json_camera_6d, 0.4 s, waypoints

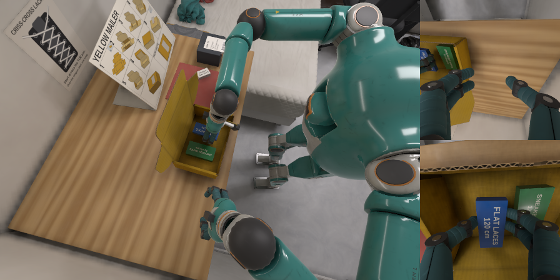R 0 -34 743, -17 30 94, -28 90 -34, 39, tips 0 -26 145, 12 31 146, -12 29 147. L -6 186 518, -30 11 95, -32 92 -21, 50, tips 0 34 145, 12 -33 147, -12 -33 147. Base. Camera 741, 5 -34 -94
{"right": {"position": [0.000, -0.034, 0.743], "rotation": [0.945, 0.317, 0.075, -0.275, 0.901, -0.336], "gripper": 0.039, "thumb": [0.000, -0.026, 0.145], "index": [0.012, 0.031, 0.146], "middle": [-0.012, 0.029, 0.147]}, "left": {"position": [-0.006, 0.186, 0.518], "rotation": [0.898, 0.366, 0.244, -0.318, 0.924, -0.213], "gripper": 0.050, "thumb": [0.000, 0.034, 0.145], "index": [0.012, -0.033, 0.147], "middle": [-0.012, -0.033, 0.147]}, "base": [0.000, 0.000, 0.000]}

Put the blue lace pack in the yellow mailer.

{"right": {"position": [-0.001, -0.022, 0.775], "rotation": [0.946, 0.315, 0.079, -0.271, 0.900, -0.340], "gripper": 0.025, "thumb": [0.000, -0.024, 0.144], "index": [0.012, 0.030, 0.146], "middle": [-0.012, 0.027, 0.146]}, "left": {"position": [-0.006, 0.186, 0.518], "rotation": [0.899, 0.366, 0.241, -0.319, 0.924, -0.212], "gripper": 0.050, "thumb": [0.000, 0.034, 0.145], "index": [0.012, -0.033, 0.147], "middle": [-0.012, -0.033, 0.147]}, "base": [-0.001, 0.000, 0.000]}
